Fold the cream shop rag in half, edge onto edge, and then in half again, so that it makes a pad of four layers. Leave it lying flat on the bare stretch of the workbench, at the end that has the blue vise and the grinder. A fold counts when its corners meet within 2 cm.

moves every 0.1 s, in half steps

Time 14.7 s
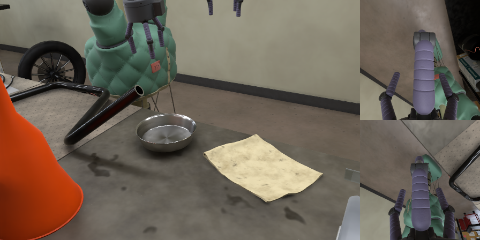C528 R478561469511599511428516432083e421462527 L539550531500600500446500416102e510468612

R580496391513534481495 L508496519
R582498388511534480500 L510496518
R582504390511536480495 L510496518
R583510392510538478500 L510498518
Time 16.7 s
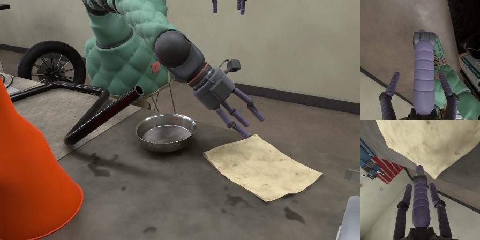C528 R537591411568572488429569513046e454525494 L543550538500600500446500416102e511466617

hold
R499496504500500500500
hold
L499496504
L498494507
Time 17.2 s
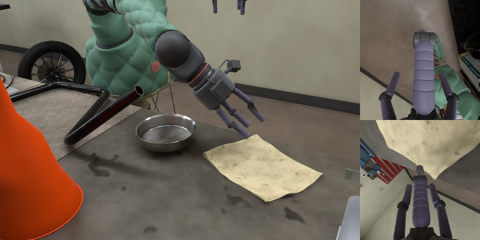C528 R537591411568572488429569513046e454525494 L543550538500600500446500416102e511466617

hold
hold
hold
R497498503
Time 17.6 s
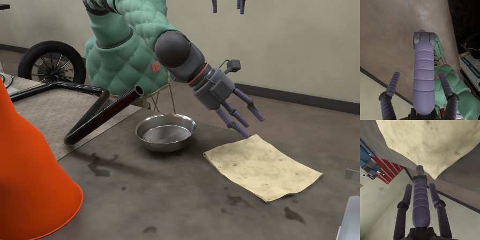C528 R537591411568572488429569513046e454525494 L543550539500600500446500416102e511466618

R491510497499502498500
R482522489499506498500
R474534483499508498500
R473536481499508498500
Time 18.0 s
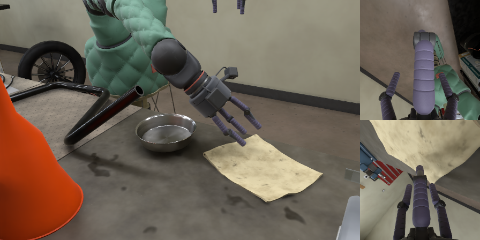C528 R534596409568571486430570515046e453528493 L543550539500600500446500416102e511466618

R479532485
R485528492499504498500
R491522498
R494518502
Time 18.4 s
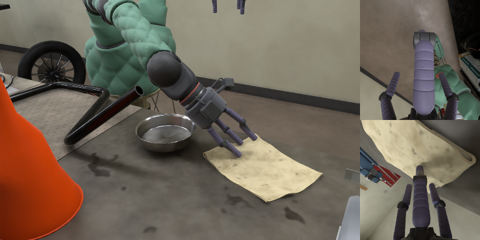C528 R532600406569571484431571517046e452534492 L543550539500600500446500416102e511466618

R497512505
hold
hold
hold
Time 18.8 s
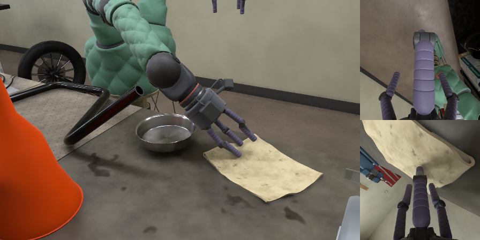C528 R532601406569570483432571517045e452535492 L543550539500600500446500416102e511466618

hold
hold
hold
R506510513502512508500
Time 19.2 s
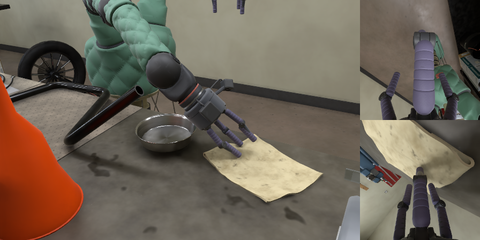C528 R532601406569570483432571517045e452535492 L543550539500600500446500416102e511466618

R511510517504526513500
R517508522507536517500
R519508523508538519500
R519508523510540518500
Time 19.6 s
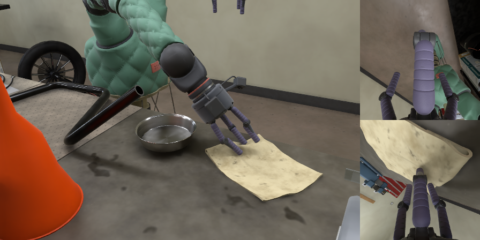C528 R534601408558577473431564532045e454526494 L543550539500600500446500416102e511466618

R519506522510540518500
R518506520511542516500
R520506517510542512500
R517506516507544510500
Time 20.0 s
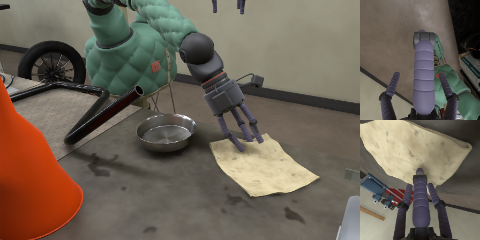C528 R537601409546582466434558549045e460522497 L543550539500600500446500416102e511466618

R517504516506544507500
R517504514504546505500
R516504512501546502500
R516504512498546501500
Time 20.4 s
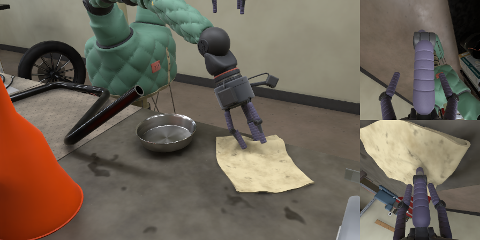C528 R540601411533584456450555567045e465522501 L543550539500600500446500416102e511466618

R515504510495544497500
R515504510493544496500
R515504508493544496500
R515504510491544497500
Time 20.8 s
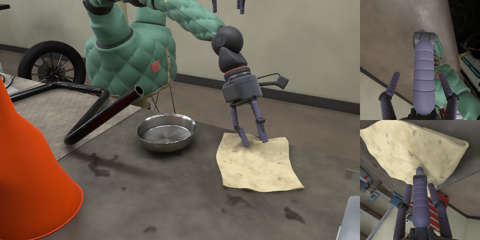C528 R542601411522581446469558575045e470524504 L543550539500600500446500416102e511466618

R515502508491542497500 L501498502
R511486509491534498500
R506470505
R490456488494506500500
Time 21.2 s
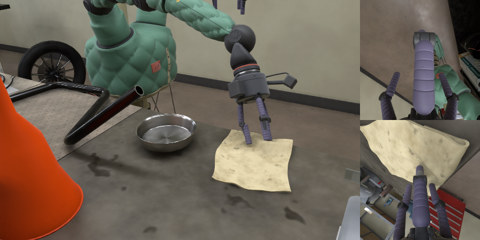C528 R544600412514579440482561577046e475527507 L543550538500600500446500416102e511466617

R474448468493496498497
R455460447491486497500
R444476429489482497496
R436488419487478498500
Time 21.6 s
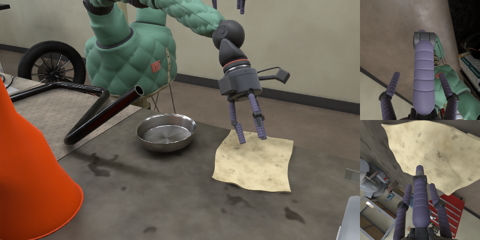C528 R538594402519576437478565573046e470524504 L543550539500600500446500416102e511466618

R439492420486478496500
R457492446
R476492474493492498500
hold
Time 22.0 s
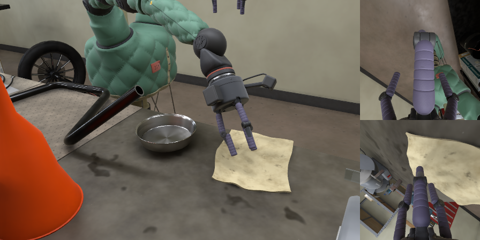C528 R531593392525572436474569567042e465527500 L543550538500600500446500416102e511466618

hold
hold
hold
hold
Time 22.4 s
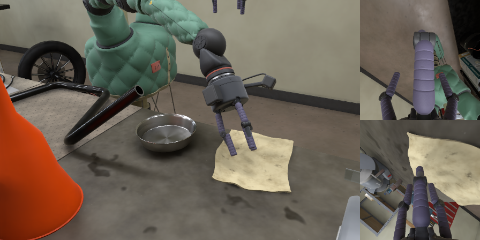C528 R531593392525572435474570567042e464527500 L543550538500600500446500416102e511466618

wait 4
R498494507
R498492509
hold
R498492509
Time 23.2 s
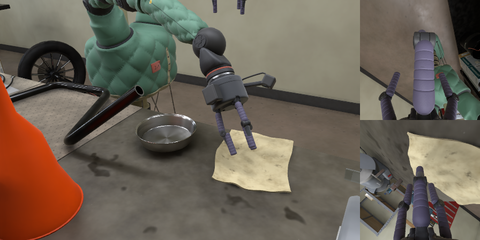C528 R531593392526572435474570567042e464526500 L543550538500600500446500416102e511466618

hold
hold
hold
R505506503498488499500
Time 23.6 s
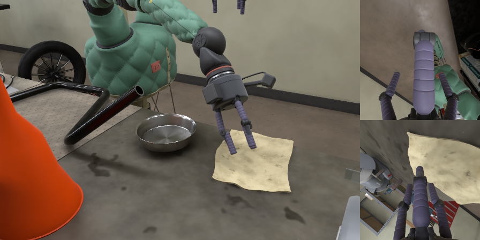C528 R531593393526572435473570567042e464525500 L543550538500600500446500416102e511466618

R513516500496476499500
R516524499495466497500
R518524497493466496500
R514520498493472496500
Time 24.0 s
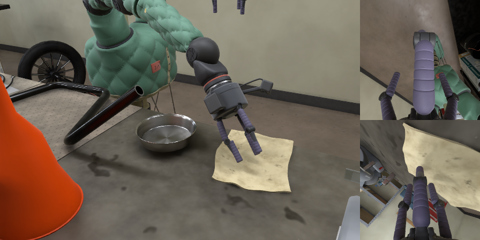C528 R534597392536570438464571560042e462528498 L543550538500600500446500416102e511466618

R509520502495480497500
R503518503
R502514506500496500500
R506510527507508504500
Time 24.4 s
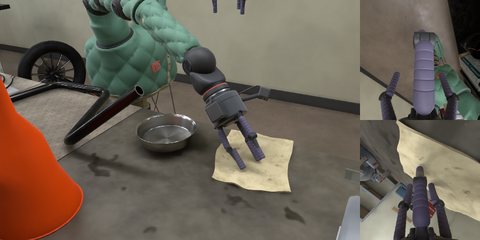C528 R535600392542568440460573556042e462531497 L543550538500600500446500416102e511466618

R512504547515518508500
R515504566520526511500
R515504573522528512500
R514504575524526512500
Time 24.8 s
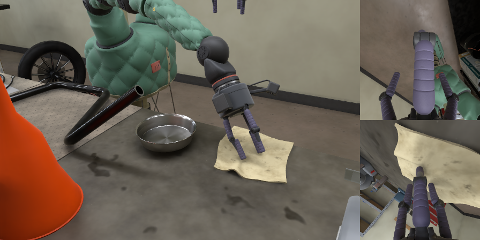C528 R538601401530576443464564568042e466527500 L543550539500600500446500416102e511466618

R514504575527522513500
R514504577527516513500
R516504576526512511500
R511504557519508507500
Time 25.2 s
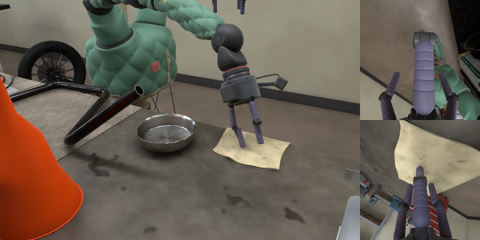C528 R540601412520585452467552579042e470525503 L543550538500600500446500416102e511466617

R504504536512506505500
hold
R498502509
hold
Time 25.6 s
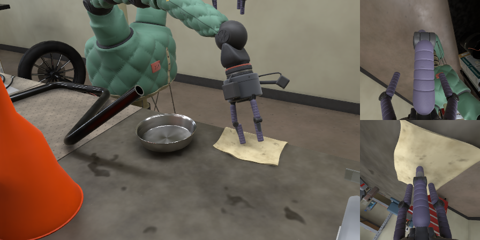C528 R541601414518587455468549581042e471524504 L543550538500600500446500416102e511466618

hold
hold
hold
hold
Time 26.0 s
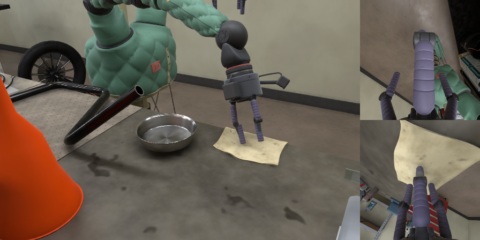C528 R541601414518587455468549581042e472525504 L543550539500600500446500416102e511466618

hold
hold
hold
hold
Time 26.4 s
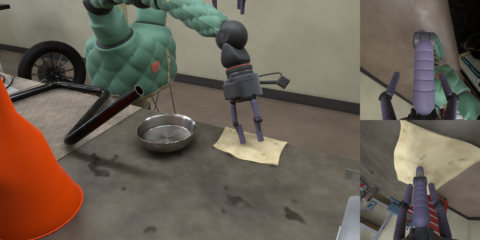C528 R541601414518587455468549581042e472525504 L543550539500600500446500416102e511466618

hold
hold
hold
hold
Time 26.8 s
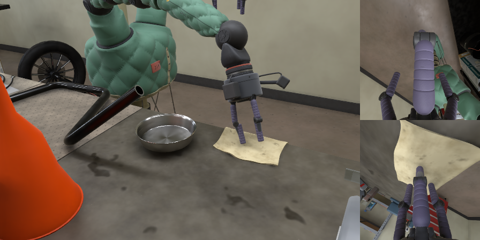C528 R541601414518587455468549581042e472525504 L543550539500600500446500416102e511466618

hold
hold
hold
hold
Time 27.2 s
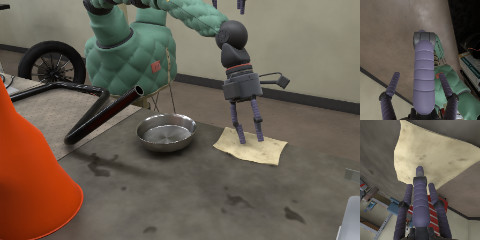C528 R541601414518587455468549581042e472525504 L543550539500600500446500416102e511466618

hold
hold
hold
hold
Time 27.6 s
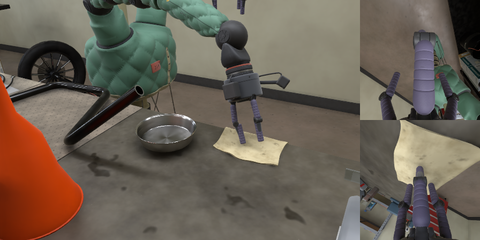C528 R541601414518587455468549581042e472525504 L543550539500600500446500416102e511466618

hold
hold
hold
hold
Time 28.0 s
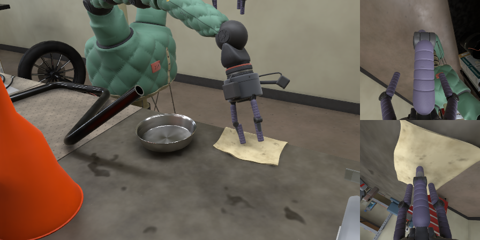C528 R541601414518587455468549581042e472525504 L543550539500600500446500416102e511466618

hold
hold
hold
hold
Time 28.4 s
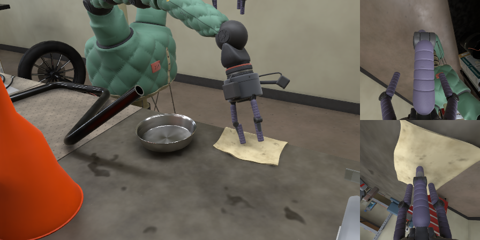C528 R541601414518587455468549581042e472525504 L543550539500600500446500416102e511466618

hold
hold
hold
hold
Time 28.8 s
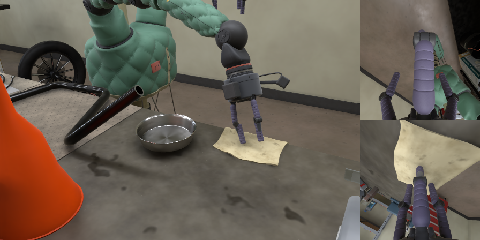C528 R541601414518587455468549581042e472525504 L543550539500600500446500416102e511466618

hold
R480502483493502498500
R465502460488504495500
R452502443484506494500e475508480
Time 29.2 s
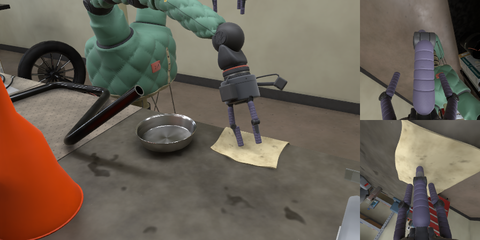C528 R538601410519585451470552580042e470525503 L543550539500600500446500416102e511466618

R448500436481508493500e475514480
R446500439481510493500
R445500441480514496500
R444500446480518496500
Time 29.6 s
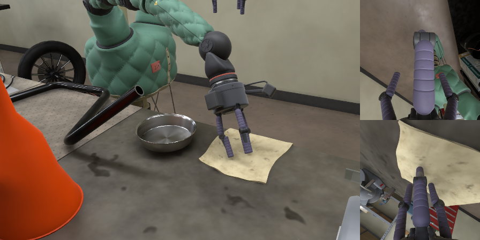C528 R530601399519579441476561575042e466525500 L543550538500600500446500416102e511466618

R443500448482522497500
R442502451482526497500
R442500452482528497500
R445496456483528499500
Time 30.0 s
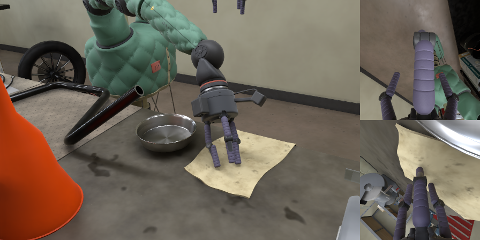C528 R523601391513573433487568572042e464529499 L543550539500600500446500416102e511466618

R449490461485526498500
R463470473489516499500
R470452482492504500500
R462446476494486500500
